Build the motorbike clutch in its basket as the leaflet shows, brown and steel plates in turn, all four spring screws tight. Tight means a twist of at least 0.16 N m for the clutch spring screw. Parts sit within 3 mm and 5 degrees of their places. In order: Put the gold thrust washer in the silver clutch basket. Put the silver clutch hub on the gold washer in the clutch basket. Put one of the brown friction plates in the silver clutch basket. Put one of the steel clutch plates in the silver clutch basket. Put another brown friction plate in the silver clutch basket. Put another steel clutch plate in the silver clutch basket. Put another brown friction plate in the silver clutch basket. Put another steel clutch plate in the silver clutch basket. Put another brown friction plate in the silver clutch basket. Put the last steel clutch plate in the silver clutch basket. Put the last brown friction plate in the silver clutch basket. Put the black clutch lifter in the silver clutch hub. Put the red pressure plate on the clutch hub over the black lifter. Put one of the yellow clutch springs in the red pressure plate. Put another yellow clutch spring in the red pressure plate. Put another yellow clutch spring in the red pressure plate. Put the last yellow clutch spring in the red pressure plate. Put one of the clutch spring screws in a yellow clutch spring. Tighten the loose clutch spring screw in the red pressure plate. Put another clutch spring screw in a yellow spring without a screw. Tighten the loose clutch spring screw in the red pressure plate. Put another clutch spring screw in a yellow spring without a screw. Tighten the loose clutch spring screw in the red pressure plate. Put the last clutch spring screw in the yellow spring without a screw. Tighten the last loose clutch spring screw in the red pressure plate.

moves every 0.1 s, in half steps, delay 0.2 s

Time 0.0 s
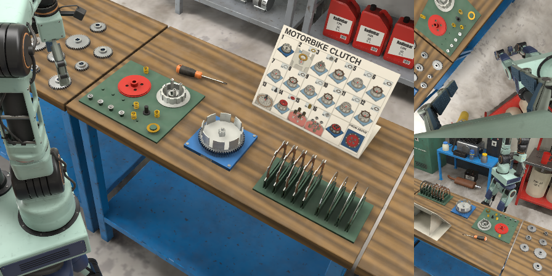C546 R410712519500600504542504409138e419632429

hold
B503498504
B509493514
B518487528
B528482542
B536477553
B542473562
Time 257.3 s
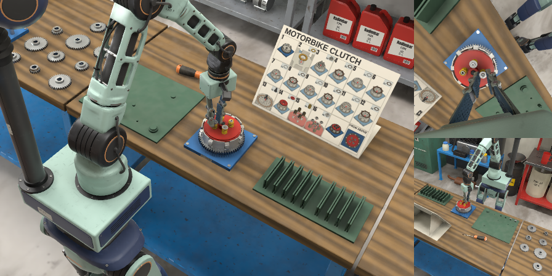C546 R520773539500600500410500456019e470643498

R500500500500588498500
R502498500500572500500
R502500500500558500500
R502500500500542500500
R502500500500532500500
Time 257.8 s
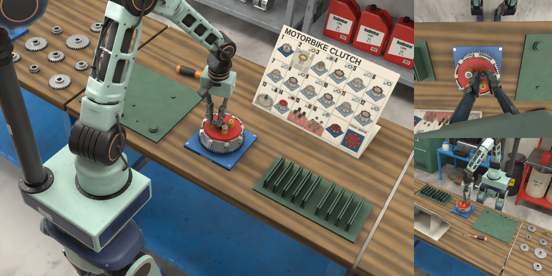C546 R520773539500600500407500536019e466644503

R502500500500524500500
R500500500500516500500
R500500498500512500500
R500500498500510500500
R500500498498508500500
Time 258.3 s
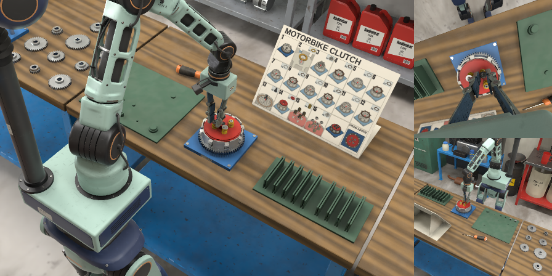C546 R520773539500600501418499558019e464645504

R500498500498508500500
R502498500500508500500
R502500500500508498500
hold
hold
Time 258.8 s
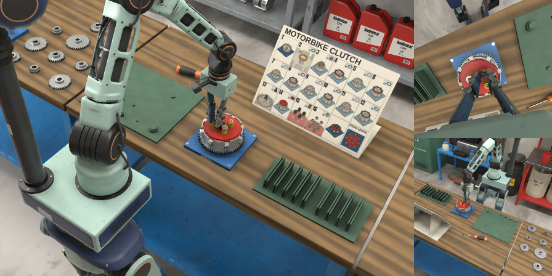C546 R520773539500600500423500564019e464645505

R502498498500502500515
R502498498500502500508
hold
R498500500
hold
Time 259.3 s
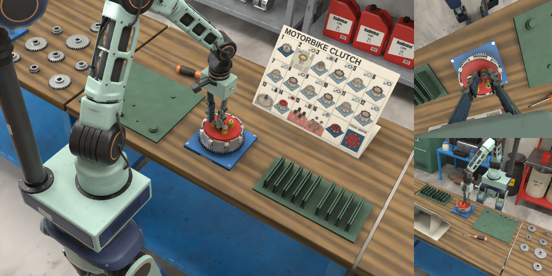C546 R520773539500600500424500565027e464645505

hold
hold
R489474506500494500500
R472450511500482500500
R441464523500454500500
R413494535500426500500
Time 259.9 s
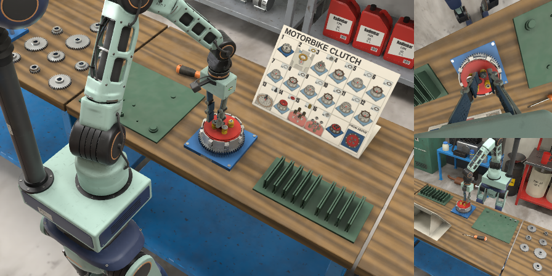C546 R519771539500600500423500563027e462644504

R402510541500410500500
R398512540500404500500
R400512539500402502500
R400512541500402502500
R400512541498402500500
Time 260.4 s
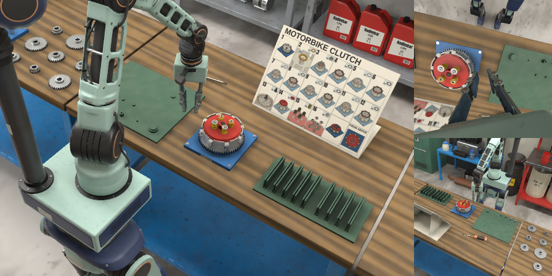C546 R494768549501600500400501491026e454639497

R401512539500404500500
R398512542500402502500
R398512540500402502500
R400512541500402502500
R401512539500402502500
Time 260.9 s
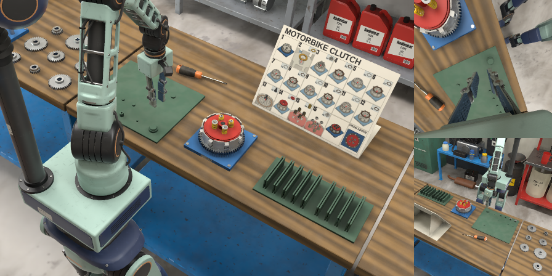C546 R469771559501600500440501420027e450640500

R400512539500402502500
R401512539500404502500
R400512541500402502500
R402514541500404500500e494526542
R409524535500416500500e492530546
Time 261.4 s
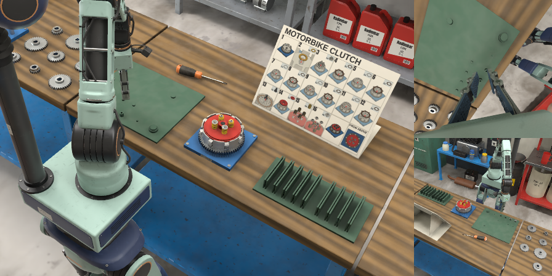C546 R441775570500600500530500404026e446644507

R426534530500438502500e488532543
R453540519500462502500
R483540507502486502500
R498528500
R502512500500500502500
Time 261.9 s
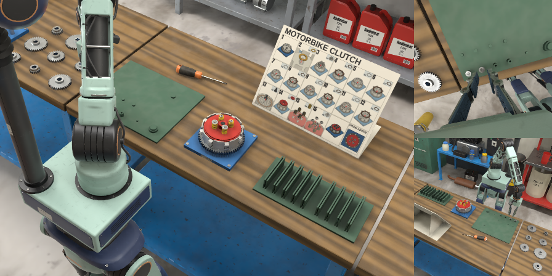C546 R420782579501600499583499444027e442652519

R500504500
hold
hold
R502512498500500500504
R502526498
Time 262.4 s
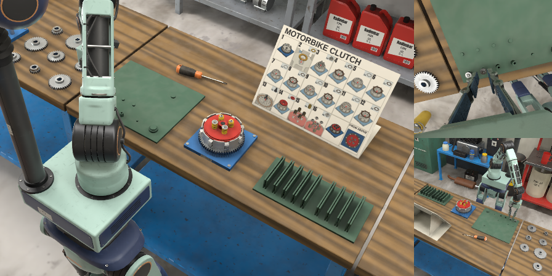C546 R419786579500600500584500445027e442654521

R502532500
R500528500
R500516500
hold
hold
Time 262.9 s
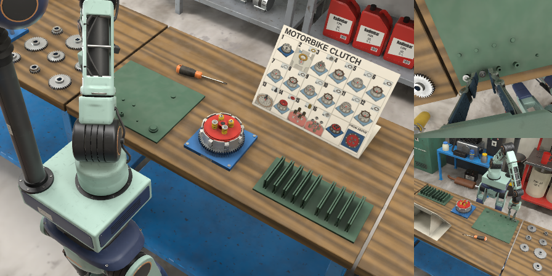C546 R420792579500600500584500445030e442657524

hold
R500500500502500500470
hold
hold
hold
hold
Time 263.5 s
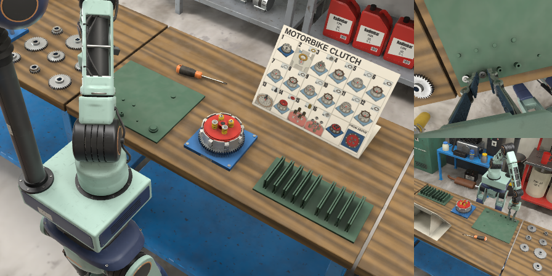C546 R420793579500600501584501445022e441657524

hold
hold
hold
R500470500
R502438500500498500500
R519424492498484500500
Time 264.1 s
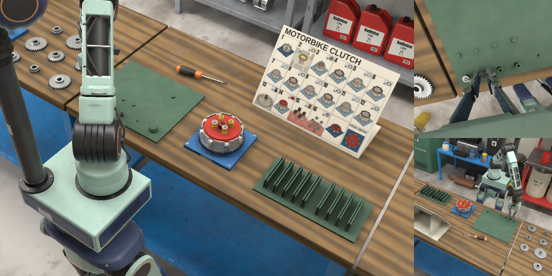C546 R420792579500600501584500445019e441657524

R538428485498466498500
R565448478498444500500
R586470470498428500500
R595484466498422500500
R595488466500420500500
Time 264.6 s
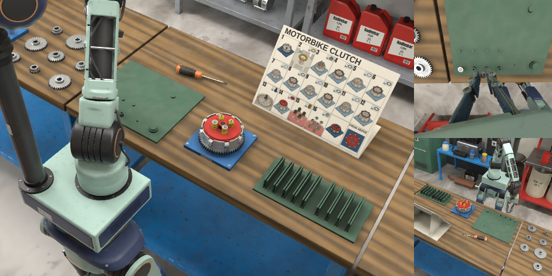C546 R430775575500600501597500476019e448648513

R595488466500420498500
R597488465500420498500
R595490466498420500500
R597490465498418500500
R598488467500420498500
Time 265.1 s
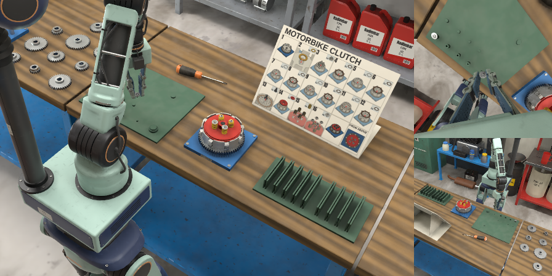C546 R460771564500600501583500556019e466642499

R597488465500420498500
R597488463500418498500
R595488466500418500500e547502459
R594488468500420500500e549506460
R597488465500420498500
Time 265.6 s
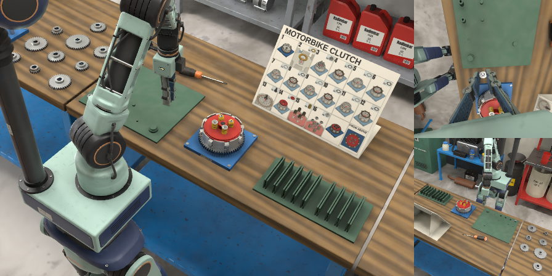C546 R484768556500600501529499596019e475641490

R597490465500420498500
R597488465500418500500
R598488467500418500500
R597490465500420498500
R593496466500434498500
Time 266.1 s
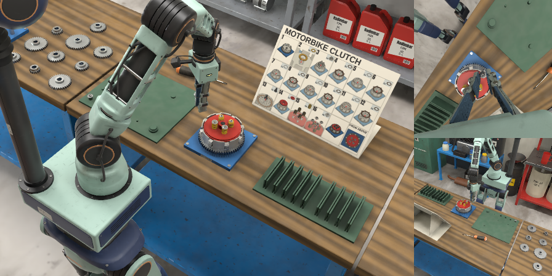C546 R511765546500600501454499589019e488644478

R582504470500450498500
R552518482500472500500
R521530494500490498500
R506526499
R500512500
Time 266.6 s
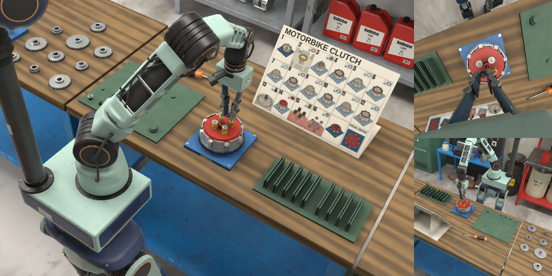C546 R531767539500600500419500559019e501652470

R500504500500500500500
hold
R500500500
hold
hold
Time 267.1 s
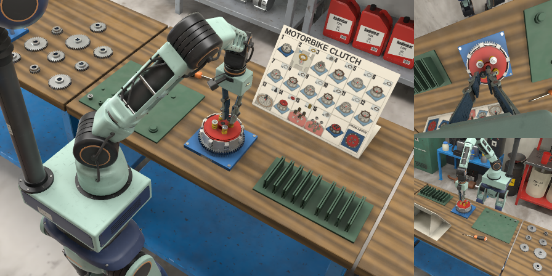C546 R531769539500600500419500559019e502652471

R503500504
R505500507
R508502509
R506502509
R505504507
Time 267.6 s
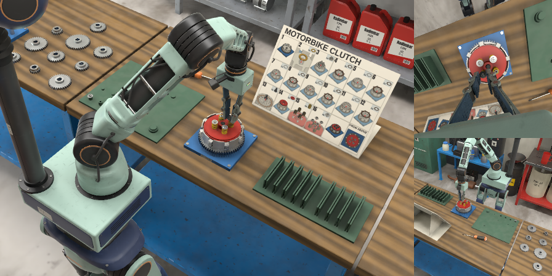C546 R532769540500600500419500559019e502653471

R503506506
R502508502
R500510500
R500510500
R500510500
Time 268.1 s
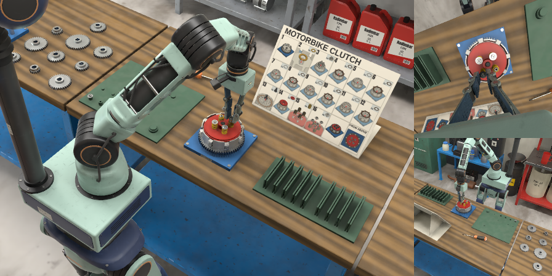C546 R533771541500600500419500559019e504654473

hold
hold
R500502498500546500500
R500502498500594502500
R500502498500612500500
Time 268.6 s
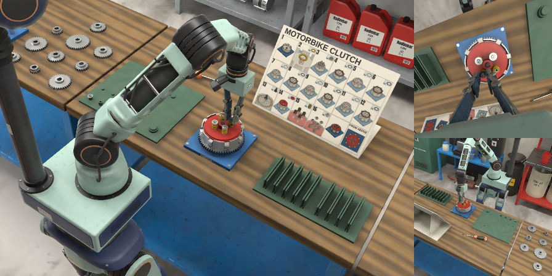C546 R533772541500600500422500562019e505655473

R500502498500614500500
R500502498498614500500
R500502498498612500500
R500502498500612500500
R500502498500612500500
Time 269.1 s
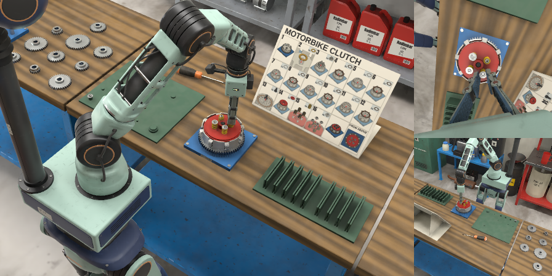C546 R533772541500600501516499599019e498650480

R500502498498614500500
R500502498498614500500
R500502498498610500500
R500502498498610500500
R500502498500612500500e485498517
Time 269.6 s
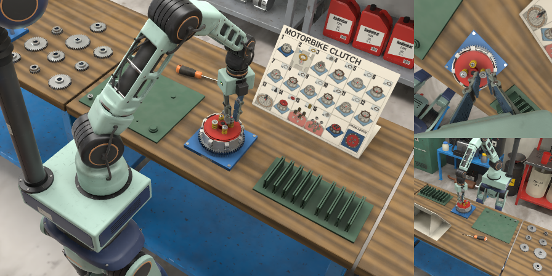C546 R533772542500600501597500523019e490648488

R500502498500614500500
R500502498500614500500
R500502498498612500500
R500502498498614500500
R500502498500612500500
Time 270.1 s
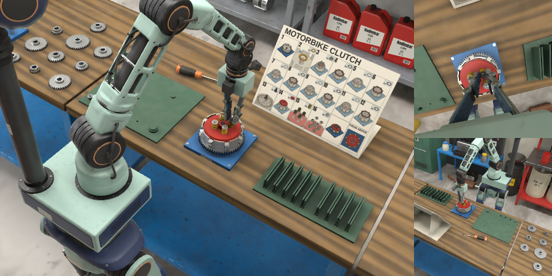C546 R533772542500600501567500426019e484647493

R500502498500612500500
R500502498500610500500
R500502498500612500500
R500502498500612500500
R500502498500612500500
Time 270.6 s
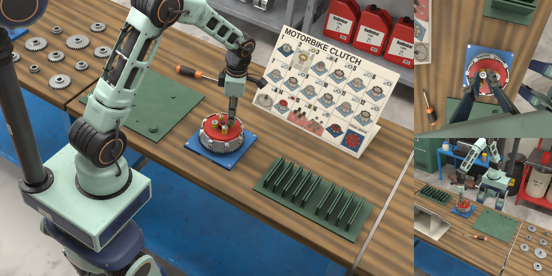C546 R533772542500600501477501403019e480647498

R500502498500614500500
R500502498500612500500
R500502498500612500500
R500502498498612500500
R500502498498612500500e484508521
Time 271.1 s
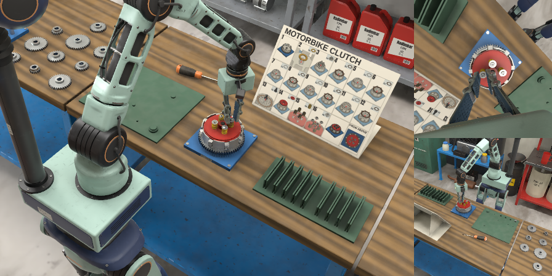C546 R533772542500600501404500473019e475648504

R500502498500612500500
R500500498500604500500
R500500498498564500500
hold
hold
